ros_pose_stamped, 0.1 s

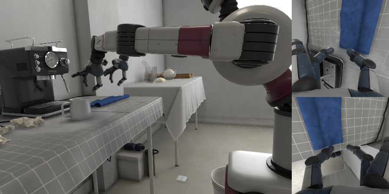R 926 -288 852, 36 14 -92, 93 -2 36, 32, tips 0 -26 145, 23 103 129, 0 24 147, -23 103 129. L 917 -26 854, 50 -23 -84, -86 3 -52, 33, tips 0 26 145, 23 -98 133, 0 -24 146, -23 -103 129. Camera 245 823 948, 39 -91 -16, -92 -39 -5
right_pose: {position: {x: 0.9261, y: -0.2884, z: 0.8522}, orientation: {x: 0.690, y: 0.696, z: 0.181, w: 0.080}}
right_gripper: {position: 0.0322}
right_thumb: {thumb_x: 0.0000, thumb_y: -0.0257, thumb_z: 0.1450}
right_index: {index_x: 0.0230, index_y: 0.1025, index_z: 0.1291}
right_middle: {middle_x: 0.0000, middle_y: 0.0242, middle_z: 0.1468}
right_ring: {ring_x: -0.0230, ring_y: 0.1027, ring_z: 0.1289}
left_pose: {position: {x: 0.9166, y: -0.0264, z: 0.8537}, orientation: {x: -0.646, y: 0.708, z: -0.263, w: 0.111}}
left_gripper: {position: 0.0325}
left_thumb: {thumb_x: 0.0000, thumb_y: 0.0258, thumb_z: 0.1448}
left_index: {index_x: 0.0230, index_y: -0.0982, index_z: 0.1330}
left_middle: {middle_x: 0.0000, middle_y: -0.0244, middle_z: 0.1463}
left_ring: {ring_x: -0.0230, ring_y: -0.1025, ring_z: 0.1293}

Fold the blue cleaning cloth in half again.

right_pose: {position: {x: 0.9259, y: -0.2867, z: 0.8527}, orientation: {x: 0.683, y: 0.703, z: 0.178, w: 0.084}}
right_gripper: {position: 0.0325}
right_thumb: {thumb_x: 0.0000, thumb_y: -0.0258, thumb_z: 0.1452}
right_index: {index_x: 0.0230, index_y: 0.1029, index_z: 0.1287}
right_middle: {middle_x: 0.0000, middle_y: 0.0240, middle_z: 0.1468}
right_ring: {ring_x: -0.0230, ring_y: 0.1023, ring_z: 0.1291}
left_pose: {position: {x: 0.9085, y: -0.0257, z: 0.8566}, orientation: {x: -0.647, y: 0.708, z: -0.261, w: 0.107}}
left_gripper: {position: 0.0328}
left_thumb: {thumb_x: 0.0000, thumb_y: 0.0258, thumb_z: 0.1446}
left_index: {index_x: 0.0230, index_y: -0.1026, index_z: 0.1287}
left_middle: {middle_x: 0.0000, middle_y: -0.0245, middle_z: 0.1462}
left_ring: {ring_x: -0.0230, ring_y: -0.1029, ring_z: 0.1289}
